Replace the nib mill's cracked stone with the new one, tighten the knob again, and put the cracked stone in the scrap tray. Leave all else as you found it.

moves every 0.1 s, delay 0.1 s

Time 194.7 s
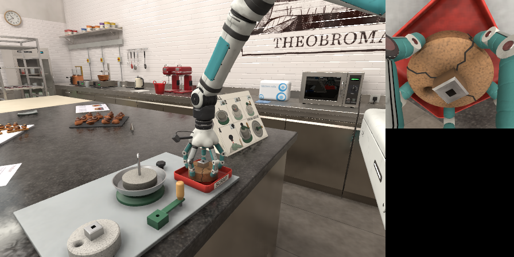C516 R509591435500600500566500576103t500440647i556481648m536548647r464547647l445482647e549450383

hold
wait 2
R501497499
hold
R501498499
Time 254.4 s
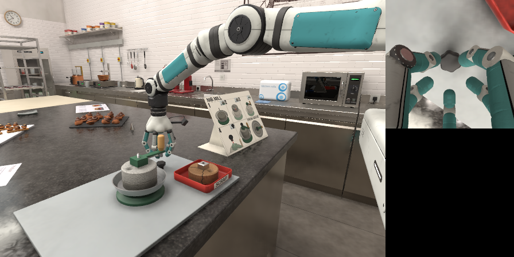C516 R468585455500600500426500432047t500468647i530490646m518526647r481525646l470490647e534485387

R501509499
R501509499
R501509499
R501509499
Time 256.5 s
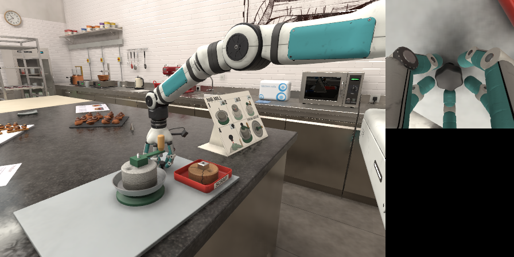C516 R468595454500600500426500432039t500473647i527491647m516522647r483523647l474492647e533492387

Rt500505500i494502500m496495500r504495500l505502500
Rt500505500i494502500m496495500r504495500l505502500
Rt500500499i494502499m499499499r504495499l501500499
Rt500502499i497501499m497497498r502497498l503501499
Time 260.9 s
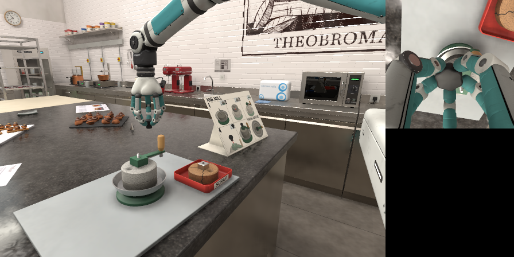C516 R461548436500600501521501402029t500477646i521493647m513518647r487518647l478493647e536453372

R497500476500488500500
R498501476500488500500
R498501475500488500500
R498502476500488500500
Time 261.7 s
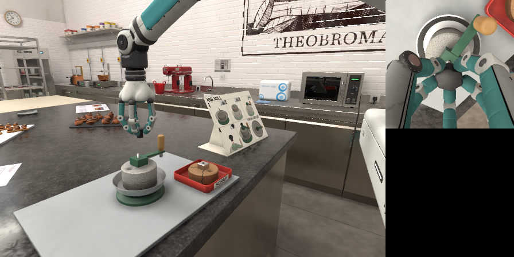C516 R458550416500600500553500415029t500477646i521493647m513518647r487518647l478493647e535446364

R500507491500494500500
R501506492500495500500
R501505494500496500500
R501503497500498501500
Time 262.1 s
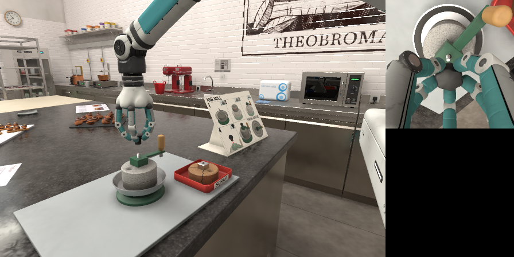C516 R457554412500600501560500420029t500477646i521493647m513518647r487518647l478493647e534446363

R501501498500499501500
hold
R502499500
hold
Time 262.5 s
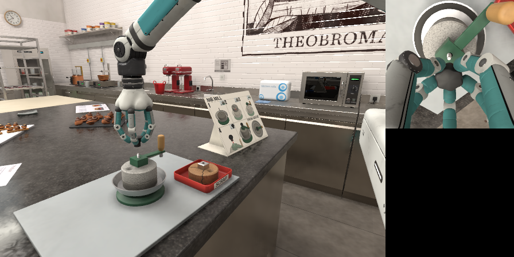C516 R457555411500600501561501421029t500477646i521493647m513518647r487518647l478493647e534445362

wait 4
R502499501
hold
hold
R501499500m489484490r512484490
R501500500
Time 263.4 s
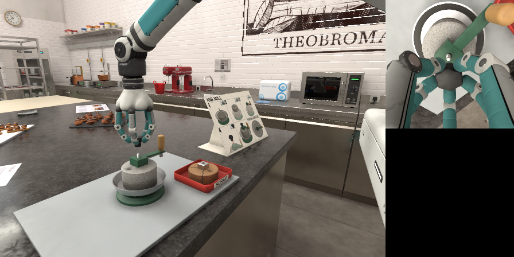C516 R457555412500600501561501421029t500477646i521493647m513518647r487518647l478493647e534445363

R500502501
R500504501
R501505501
R502505500
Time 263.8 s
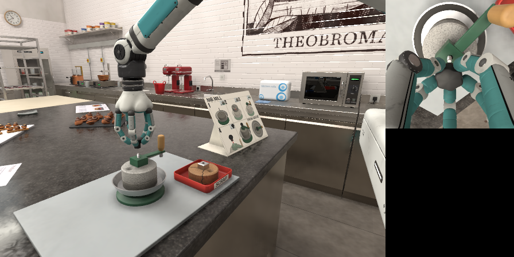C516 R457557412500600501561501421029t500477646i521493647m513518647r487518647l478493647e534447363

R502505500
R502504500
R502503500
R502503500
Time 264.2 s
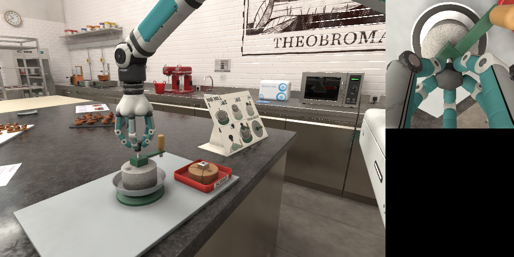C516 R457559412500600501561501421029t500477646i521493647m513518647r487518647l478493647e533448363

R501502500
hold
hold
hold
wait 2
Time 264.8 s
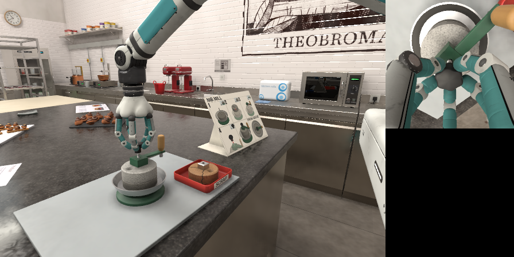C516 R457560412500600501561501421029t500477646i521493647m513518647r487518647l478493647e533448363

R502500501
R502501501
hold
R501500500
R501500500
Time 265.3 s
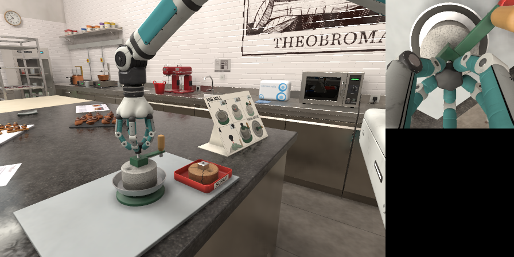C516 R457561412500600501561501421029t500477646i521493647m513518647r487518647l478493647e533448364

R501501500
hold
R502500500
R502500500
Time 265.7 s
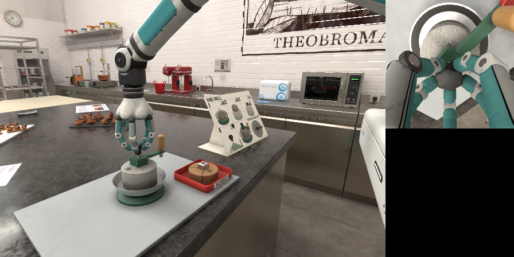C516 R457561412500600501561501421029t500477646i521493647m513518647r487518647l478493647e533449364

hold
R501500500
R501500500
R502501500
hold
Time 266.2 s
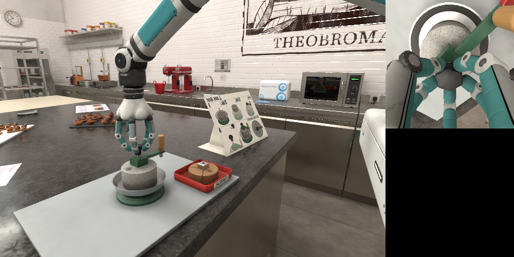C516 R457562412500600501561501421029t500477646i521493647m513518647r487518647l478493647e532449364

R502501500
Ri482506490m488485490r510484490l520505489
R501501500
hold
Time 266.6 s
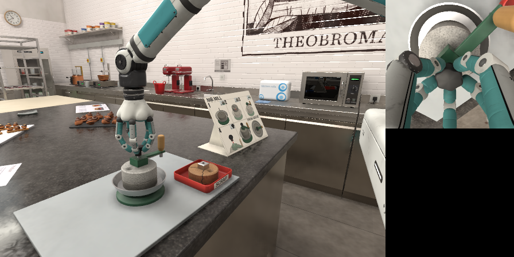C516 R457563412500600501561501421029t500477646i521493647m513518647r487518647l478493647e532449364

R501500500
R502500500
R502501500
hold
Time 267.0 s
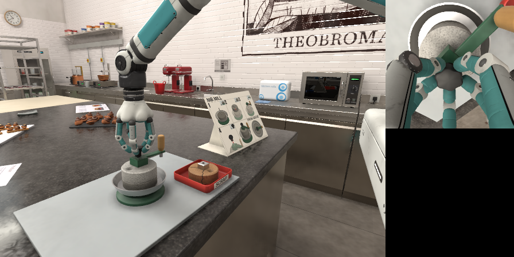C516 R457563412500600501561501421029t500477646i521493647m513518647r486518647l478492647e532450364

R502500500r511485490l519507489
hold
hold
R502501500
hold
R502499500
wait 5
R502499500500514500500
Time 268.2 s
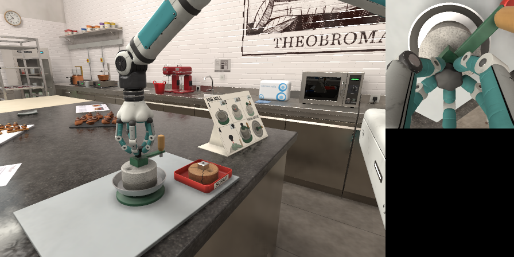C516 R457563412500600501561501421029t500477646i521493647m513518647r486518647l478493647e532450364

R502500499500529500500
R502500499500534500500
R502500500500534500500
R502500500500534500500
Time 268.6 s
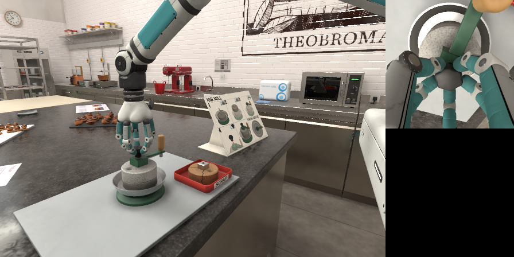C516 R457563412500600501518501402029t500477646i521493647m513518647r487518647l478493647e532450364

R502500500500534500500
R502500499500534500500
R501500499500534500500
R501500500500534500500
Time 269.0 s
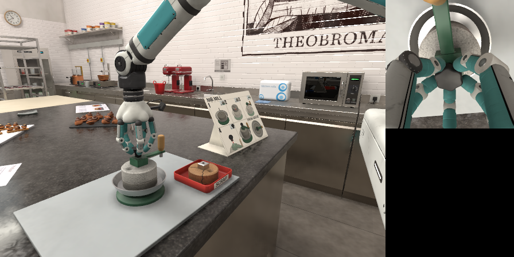C516 R457563412500600501466501406029t500477647i521493647m513518647r487518647l478493647e532450364

R502500500500534501500
R501500500500534501500
R501500500500534500500
R501500500500533500500
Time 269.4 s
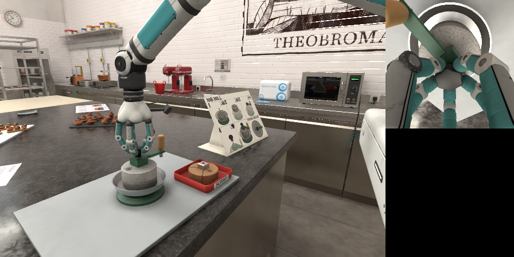C516 R457564412500600501424501436029t500477646i521493647m513518647r487518647l478493647e532450364

R501500500500533501500
R501500500500534501500
R501500500500534500500
R501500500500534500500
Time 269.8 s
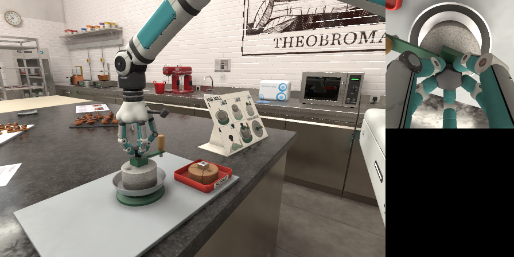C516 R457564412500600501402501482029t500477646i521493647m513518647r487518647l478493647e532450364

R501500500500534501500t499514493m489485490
R501500500500534501500
R501500501500534501500
R501500501500534500500
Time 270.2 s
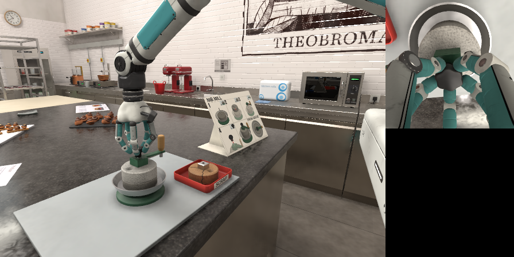C516 R457564412500600501406500534029t500477646i521493647m513518647r487518647l478493646e532450364

R501500501500534500500
R501500501500534501500
R502499500500534501500
R501500501500534500500
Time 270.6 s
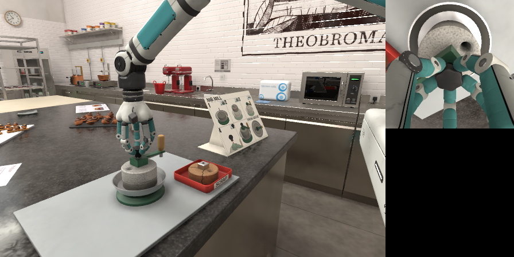C516 R457564412500600500435500576029t500477646i521493647m513518647r487519647l478493646e532450364

R501500501500534500500
R502499501500534501500
R502500501500534501500
R502500501501534500500
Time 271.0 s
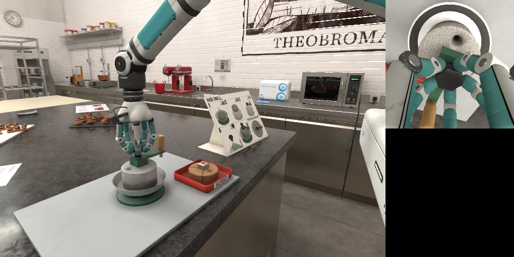C516 R457564412500600500482500598029t500477646i521493647m513518647r487518647l478493646e532450364

R502500500501534500500
R502500500500534500500
R502500501500534501500
R502500501500534501500
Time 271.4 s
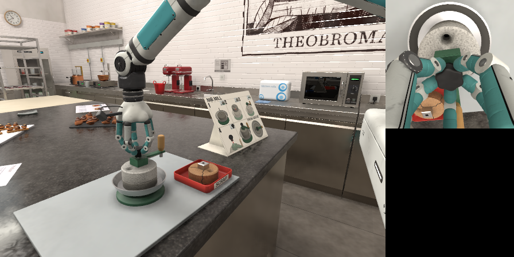C516 R457564412500600501534500594029t500477646i521493647m513518647r487518647l478493646e532450364

R502500500500534500500
R502500500500534500500
R502500500500533500500
R502500500500533500500
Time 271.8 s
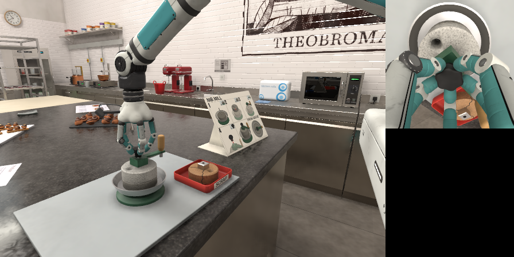C516 R457564412500600500576500565029t500477646i521493647m513518647r487519647l478493646e532450364

R502500500500534500500
R503500500500534500500r509484491l520505490
R503499500500532500500
R502499500500520500500
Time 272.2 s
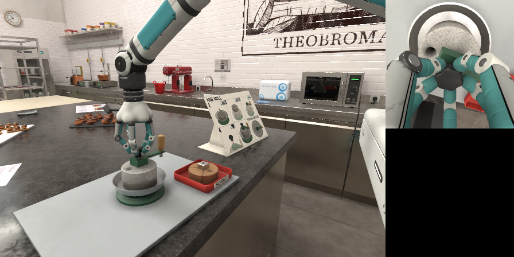C516 R457564412500600500598500519029t500477646i521493647m513518647r487518647l478493646e532450364

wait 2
R502500500t499510495i486505493m491489493r507488493l515504492
Rt500504499i495502498m497496498r503496498l505501498
Rt500499500i501500500m500501500r500501500l499500500
hold
R502500500m500501500r499501500
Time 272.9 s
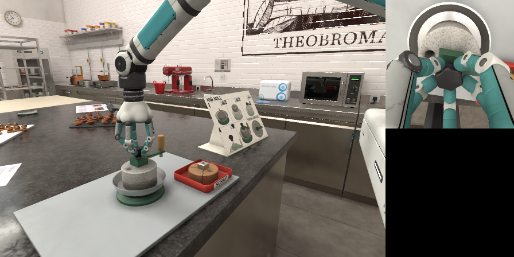C516 R457564412500600500599500513033t500475647i523492647m514519647r486520647l477492647e532450364

Rt500499500i500500499m500501500l499500500
Rt500497500i502499500m502502500r498502500l497499500
Rt500494499i506498499m504506499r496505499l494498499
Rt500494500i507498500r497504500
Rt500497500i504499500m502503500r498503500l497499500
Rt500500501i501500500
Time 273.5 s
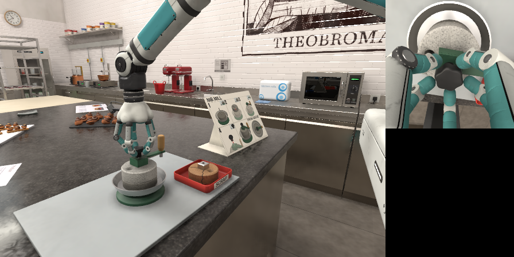C516 R457564412500600500599500514044t500469646i529490646m518524646r483524647l472491646e532450364

Rt500501500
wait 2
R501499500500479500500
R501499500500459500500
R502499500500452500500
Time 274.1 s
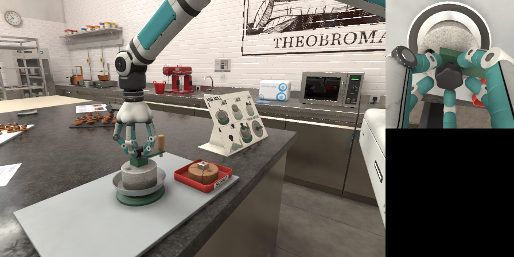C516 R457564412500600500594499535044t500470647i529490646m518524647r482524647l471490647e532450364

R502499500500451500500
R502499501500451500500
R501499500500452500500
R501499500500452500500
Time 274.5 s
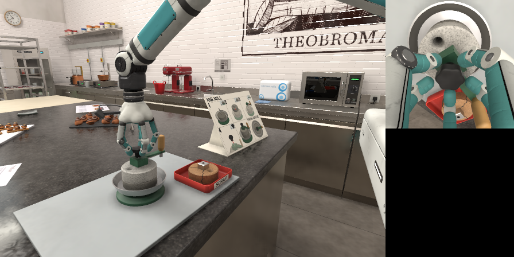C516 R457564412500600501545499589044t500470647i529490646m518524647r482524647l471490647e532450364

R501499500500451500500
R502499501500451500500
R502499501500452500500
R502499500500452499500
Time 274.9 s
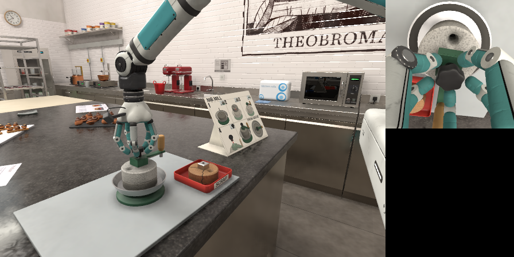C516 R457564412500600501472499596044t500470647i529490646m518524647r482524647l471490647e532450364

R501499500500452499500
R501499500500451500500
R501499500500451500500
R501498500500452500500
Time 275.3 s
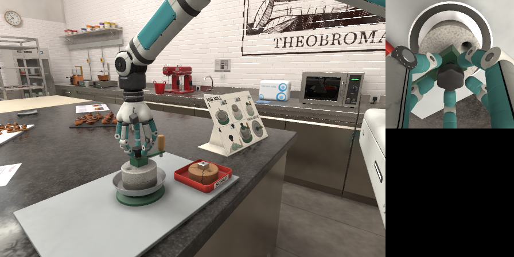C516 R457564412500600501414499551044t500470647i529490646m518524647r482524647l471490647e532450364

R502499500500452500500
R502499500500451500500
R501499500500451499500
R501499500500452499500
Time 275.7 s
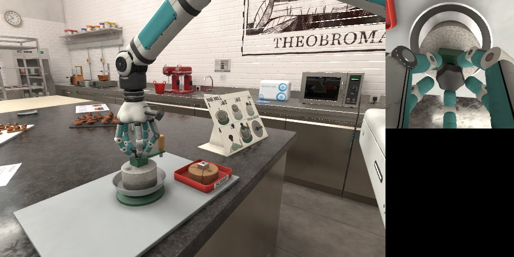C516 R457564412500600501402500479044t500470647i529490646m518524647r482524647l471490647e532450364

R501499500500452500500
R501499500500451500500
R502499500500451500500
R502499500500452500500
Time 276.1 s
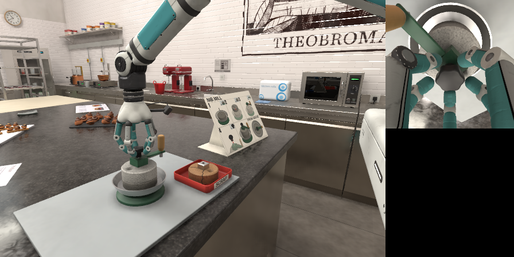C516 R457564412500600500443501418044t500470647i529490646m518524647r482524647l471490647e532450364

R501498500500452500500
R501499500500451500500
R502499500500451500500
R502499501500452500500
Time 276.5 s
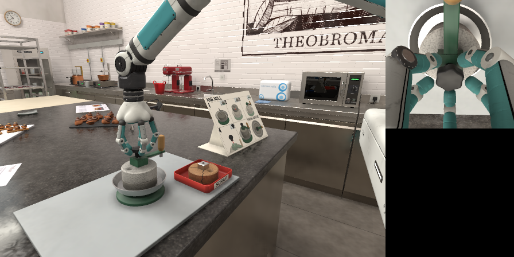C516 R457564412500600500514500401044t500470647i529490646m518524647r482524647l471490647e532450364

R501499501500455500500
R501499500500472500500
hold
hold
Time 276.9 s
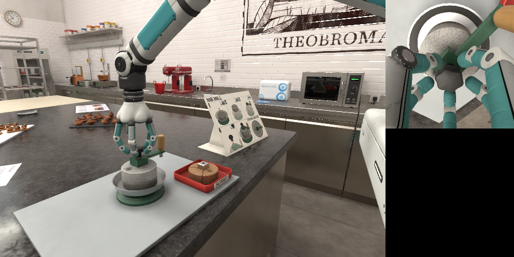C516 R457564412500600500561500421044t500470647i529490646m518524647r482524647l471490647e532450364

hold
Rt500503500i497501500m497497500r502497500l503501500
Rt500505500i496502500m497496500r503496500l505502500
Rt500505500i496502500m496495500r503496500
Rt500505500i496502500m497495500r503495500l505502500
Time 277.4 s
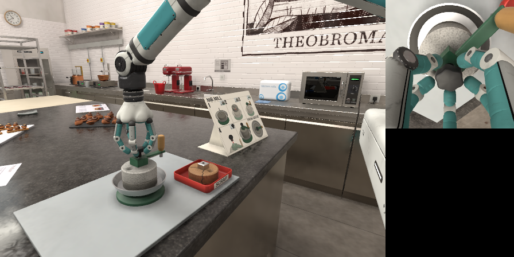C516 R457564412500600500561500421037t500473647i526491647m516522647r484522647l474492647e532450364

Rt500505500i495502500m497495500r503495500l505502500
Rt500501500i495501500m499499499r500499499l505502500
Rt500500499i495501500r500500499l500500499
Rt500506497i494502497m494492496r505493496l507502496
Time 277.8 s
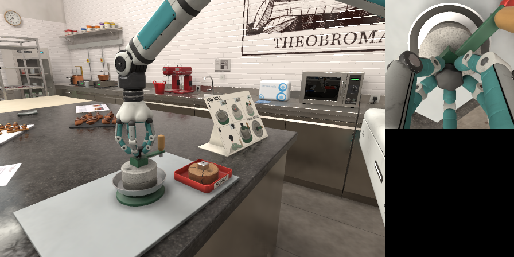C516 R457564412500600500561500421033t500476647i522493647m514520647r485520647l476493647e532450364

Rt500511495i488504493m490486493r510486493l514504493
Rt500513494i486505491m489484491r511484491l517505491
Rt500510496i489504494m491488493r509487493l514504493
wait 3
R501499500500517500500
R501499500500534501500
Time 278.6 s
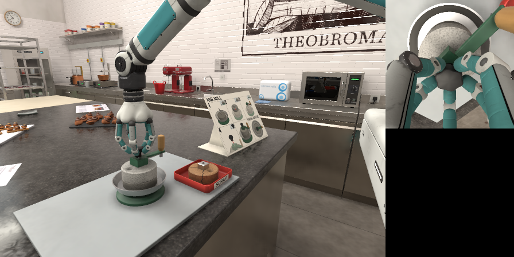C516 R457564412500600500553500415030t500477647i521493646m514518647r486519647l478493646e532450364

R501499500500539501500i488505493m490488492l514505493
R501499500500540500500t500512494i486505492m489486491r510485492l516505492
R501499500500540500500t500513494i484506491m488485490r511484491l518506491
R501499500500540500500t500514493m487484489r511483490l519506490
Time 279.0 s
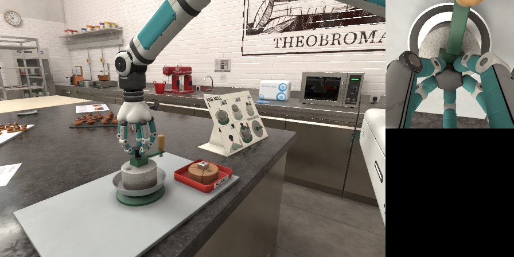C516 R457564412500600500494500400030t500477647i521493646m514518647r487519647l478493646e532450364

R501499501500540500500i483506491
R501499501500540500500
R501499501500540501500
R501499501500540501500
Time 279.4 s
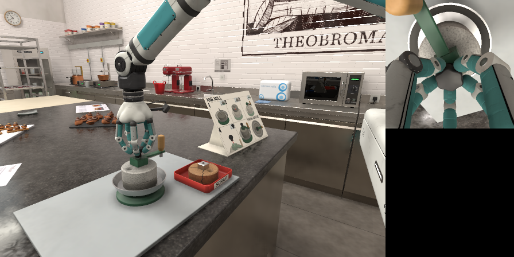C516 R457564412500600500438500422029t500477646i521493646m514518647r487519647l478493646e532450364

R501499501500540500500
R501499501500540500500
R501499501501540500500
R501499501500540500500
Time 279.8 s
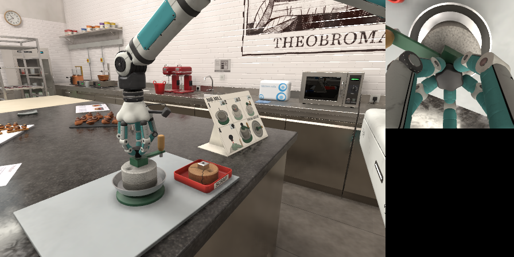C516 R457564412500600501404501472029t500477646i521493646m514518647r487519647l478493646e532450364

R502499501500540501500
R502499501500540501500
R502499501500540500500
R502499501500540500500
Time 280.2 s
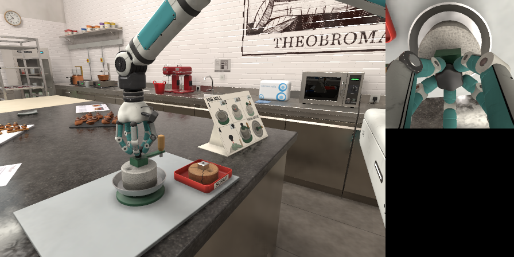C516 R457564412500600500406500533029t500477646i521493646m514518647r487519647l478493646e532450364

R502499501500540500500
R502499501500540501500
R502499501500540501500
R502499501500540500500
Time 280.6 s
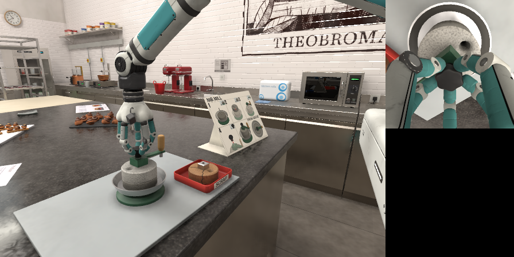C516 R457564412500600500442500581029t500477646i521493646m514518647r487519647l478493646e532450364

R502499501500540500500
R502499501500540500500
R502499501500540500500
R502499500500540500500
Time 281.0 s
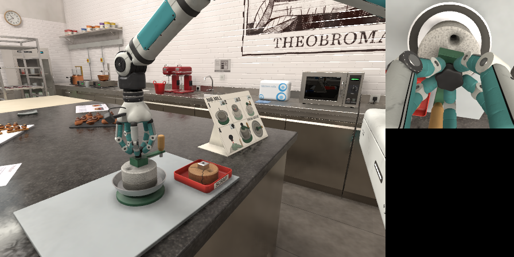C516 R457564412500600500500500600029t500477646i521493646m514518647r487518647l478493646e532451364

R502499500501540501500i483507490m487485490r510483490l518506491
R502499500501540501500
R502499500500540500500
R502499501499540500500
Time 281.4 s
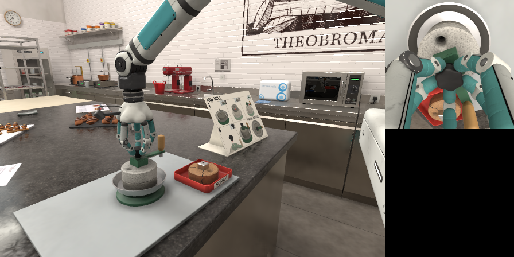C516 R457564412500600501558499582029t500477646i521493646m513518647r486518647l478493647e532450364

R502499501500540500500
R502499500501540500500
R502499500500540501500
R502499500500537501500
